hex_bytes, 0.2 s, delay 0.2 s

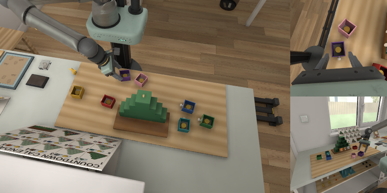R -118 759 524, 46 88 7, 15 0 -99, 63. Base. Camera 819, 2 89 46, 100 -2 0

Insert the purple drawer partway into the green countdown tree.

7CD7FF85F8008008006C9800800800
